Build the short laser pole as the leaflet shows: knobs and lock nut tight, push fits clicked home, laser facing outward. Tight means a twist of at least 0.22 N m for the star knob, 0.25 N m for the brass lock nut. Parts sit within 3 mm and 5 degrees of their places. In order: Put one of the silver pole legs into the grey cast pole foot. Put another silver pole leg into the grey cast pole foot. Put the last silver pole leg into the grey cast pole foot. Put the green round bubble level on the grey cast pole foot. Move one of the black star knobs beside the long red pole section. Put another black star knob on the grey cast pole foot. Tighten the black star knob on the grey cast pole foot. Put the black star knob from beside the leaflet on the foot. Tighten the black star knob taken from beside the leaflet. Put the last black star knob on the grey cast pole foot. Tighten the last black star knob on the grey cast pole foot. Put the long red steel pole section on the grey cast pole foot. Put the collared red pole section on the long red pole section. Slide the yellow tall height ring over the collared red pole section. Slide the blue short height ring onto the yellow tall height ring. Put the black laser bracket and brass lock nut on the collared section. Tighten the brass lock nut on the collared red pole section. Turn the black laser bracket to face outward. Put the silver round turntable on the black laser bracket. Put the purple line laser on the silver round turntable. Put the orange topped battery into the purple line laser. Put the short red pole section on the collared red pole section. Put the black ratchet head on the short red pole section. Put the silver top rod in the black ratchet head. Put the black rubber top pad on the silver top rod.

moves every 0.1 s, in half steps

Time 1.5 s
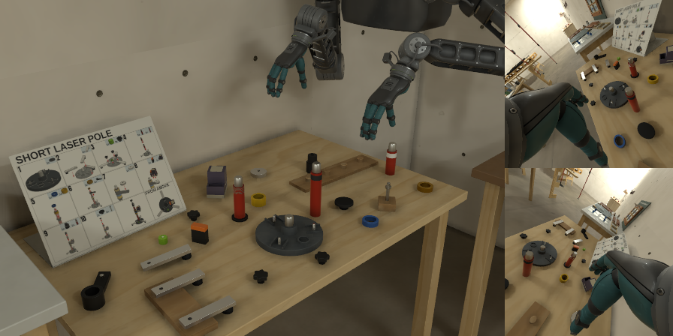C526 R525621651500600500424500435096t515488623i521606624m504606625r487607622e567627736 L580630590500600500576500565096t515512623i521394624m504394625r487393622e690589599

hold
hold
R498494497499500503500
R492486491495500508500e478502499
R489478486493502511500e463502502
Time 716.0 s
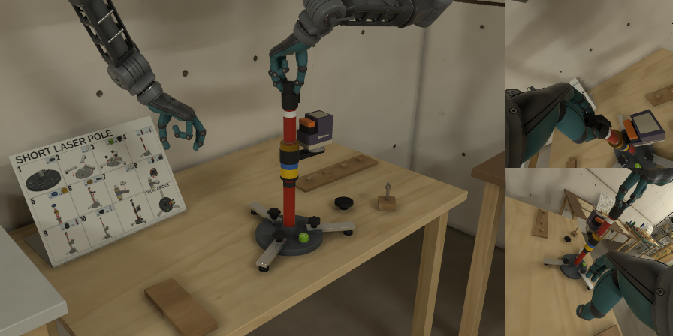C526 R452627562500600500600500501057t515511624i524582625m507583625r490540566e413498524 L519594570500600499574499432023t515473625i523436625m506435625r490457556e606551603

L500500500500506500500
L501500502500506500500
L501500502500506500500
hold
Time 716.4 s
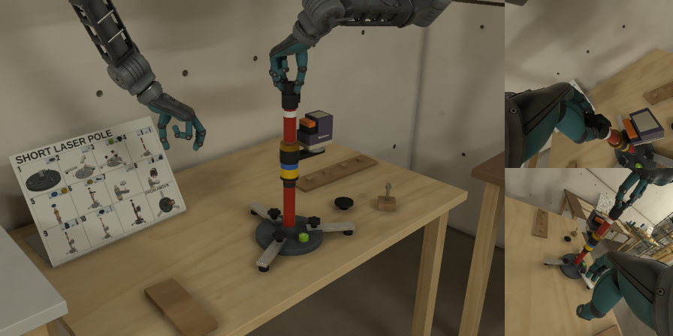C526 R452627562500600500600500501057t515511624i524582625m507583625r490540566e413498524 L519594570500600499571499429023t516473625i523436625m506436625r490457556e606551602

L500500500500502500500
hold
Lt499480494
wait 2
L501500502500502500500
L501500502500504500500
L500500500500506500500
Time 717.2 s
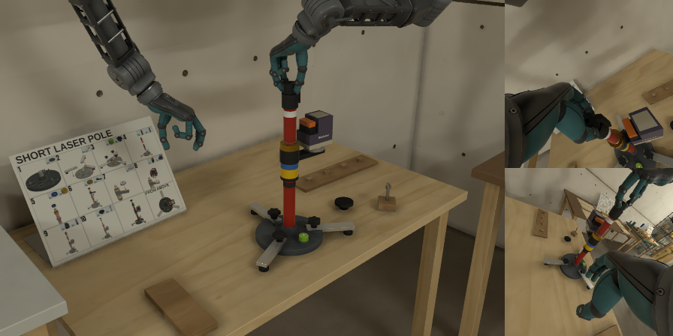C526 R452627562500600500600500501057t515511624i524582625m507583625r490540566e413498524 L520594570500600499570499428023t516473625i523436625m506436625r490457556e606551602

L500500500500506500500t498480494
L501500502500506500500
hold
L500500500500504500500
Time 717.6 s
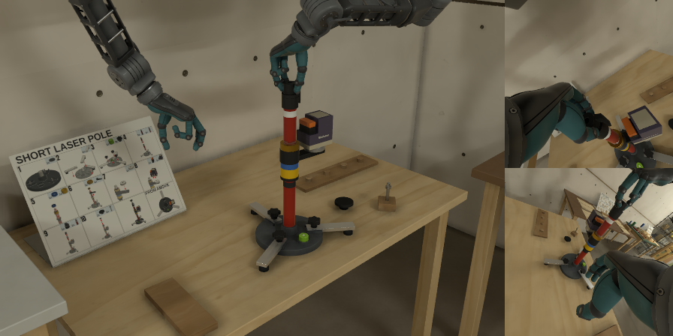C526 R452627562500600500600500501057t515511624i524582625m507583625r490540566e413498524 L520594570500600499567499426023t516473625i523436625m506436625r490457556e605550601

hold
Lt496480494i500507498
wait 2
Lt498490498i499504499m500505498
Lt501500500i499500500m500501500
Lt500502500i499498500m500498500
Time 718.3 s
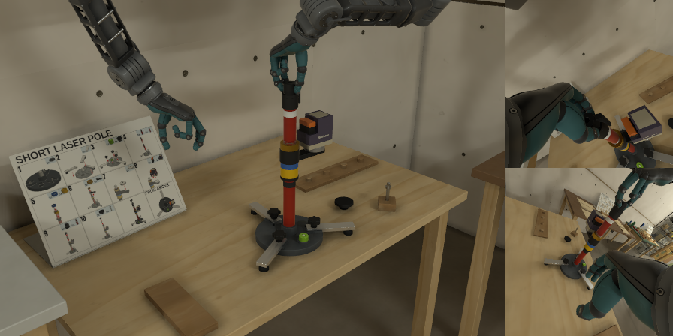C526 R452627562500600500600500501057t515511624i524582625m507583625r490540566e413498524 L520594570500600499566499425025t517475625i523435625m505435625r490457556e605550601

Lt500504500i500496500m500496500
Lt499509499i500489500m500489500r500501502
Lt499510499i500489500m500488500r500502506
Lt499506499i500493500m501492500r500503507
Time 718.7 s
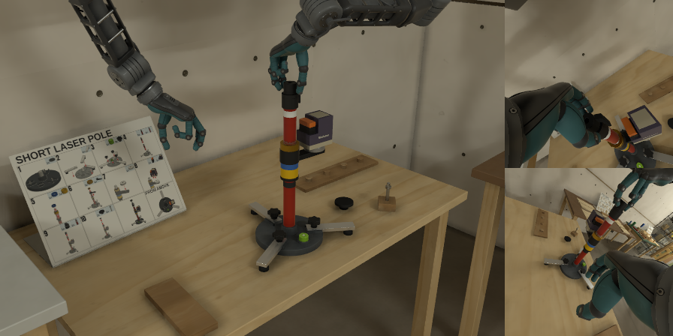C526 R452627562500600500600500501057t515511624i524582625m507583625r490540566e413498524 L520594570500600499566499425045t516484624i523424625m506423625r490459560e605550601

Lr500502506
Lt499499500r500500504
Lr500500503
hold
hold
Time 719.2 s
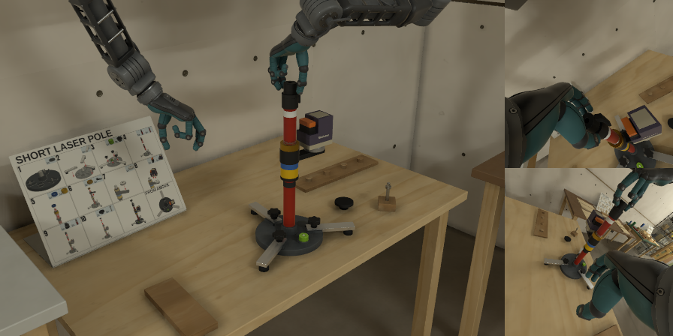C526 R452627562500600500600500501057t515511624i524582625m507583625r490540566e413498524 L520594570500600499566499425046t515484624i523423625m506422625r490460566e605550601

L500476500
L501452502502498499500
L511436507
L526436515503498501500
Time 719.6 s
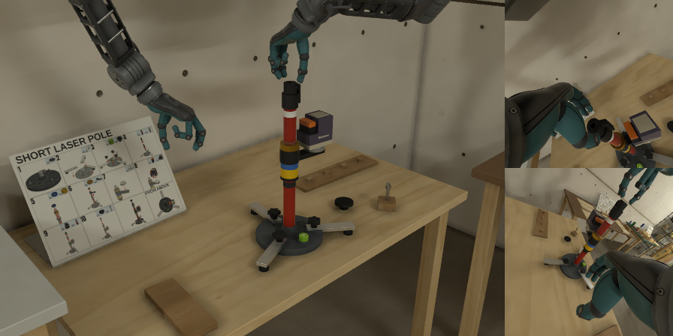C526 R452627562500600500600500501057t515511624i524582625m507583625r490540566e413498524 L521585570500600499567499426046t515484624i523423625m506422625r490460566e606548600

L550472523503496501500
L568516530502496499500
L574540536502494499500
L573546537500494500500
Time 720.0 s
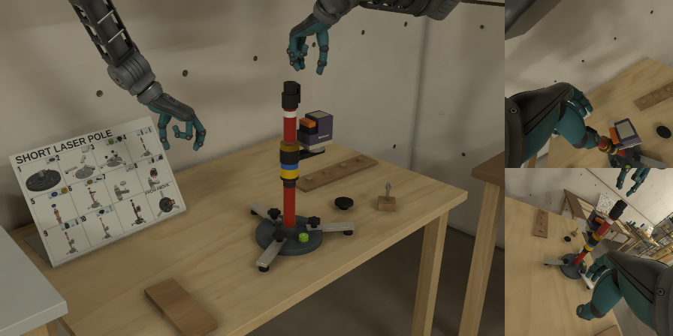C526 R452627562500600500600500501057t515511624i524582625m507583625r490540566e413498524 L534585577500600500569500428046t515484624i523423625m506422625r490460566e618548609

L573548537500496500500
L572550536502496499500
L568554533502494499500
L565558533500494500500
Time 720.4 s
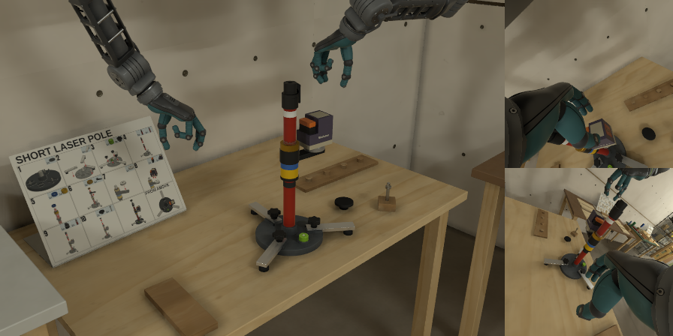C526 R452627562500600500600500501057t515511624i524582625m507583625r490540566e413498524 L549596584500600501572500431046t515484624i523423625m506422625r490460566e628549625

L560564529500494500500
L556568526500494500500
L553572524500494500500e518496548
L551576525500496500500
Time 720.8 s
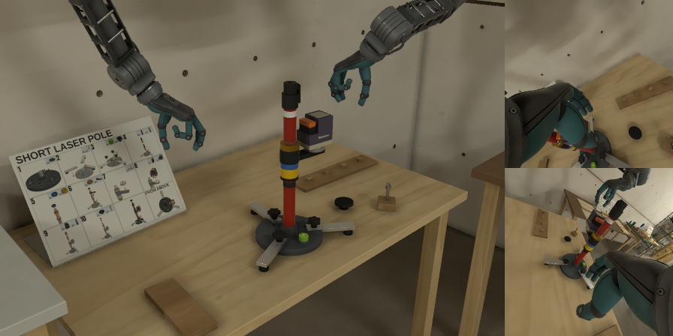C526 R452627562500600500600500501057t515511624i524582625m507583625r490540566e413498524 L562611591500600501575501434046t515484624i523423625m506422625r490460566e634549638

L550576523499496498500
L549576526499494498500
L549576526500494500500
L551578525500494500500
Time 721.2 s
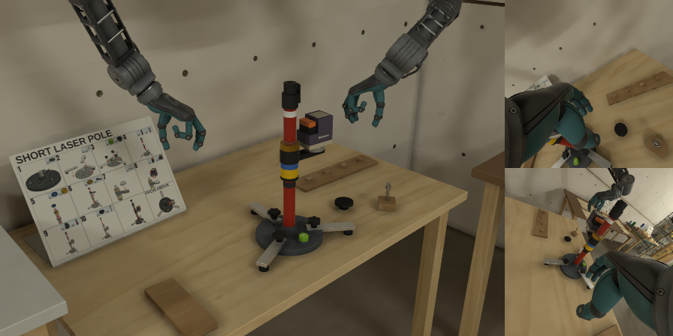C526 R452627562500600500600500501057t515511624i524582625m507583625r490540566e413498524 L573628596500600501578500437046t515484624i523423625m507422625r490460566e635550647

L548576524500494500500
L546576525500494500500
L545576526499496498500
L545576526499496498500
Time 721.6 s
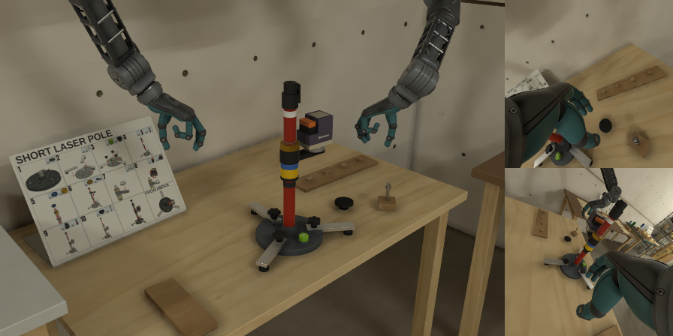C526 R452627562500600500600500501057t515511624i524582625m507583625r490540566e413498524 L583645602500600501580500440046t515484624i523423625m506422625r490460566e633552652

L543576523500496500500
L540578522500496500500
L534580521
L530578519499498498500e478520488
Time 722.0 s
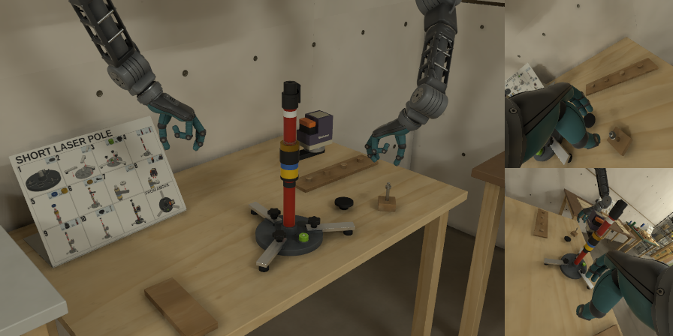C526 R452627562500600500600500501057t515511624i524582625m507583625r490540566e413498524 L592663607500600501582501443046t515484624i523423625m507422625r490460566e629556653

L521562511
L510544505500498500500
L502524503
hold
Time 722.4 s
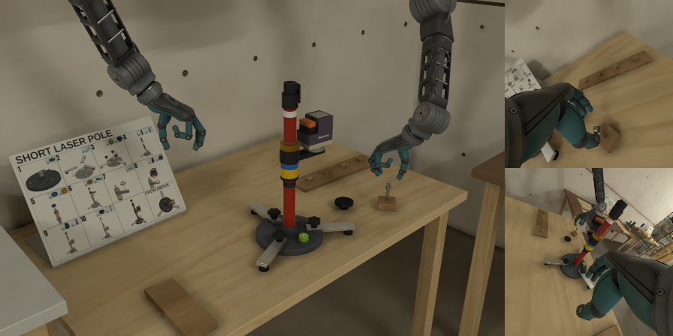C526 R452627562500600500600500501057t515511624i524582625m507583625r490540566e413498524 L594673609500600501583501444046t515484624i523423625m507422625r490460566e625560650

L502500499
hold
hold
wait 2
L501506497t500495500i500504500m500505500
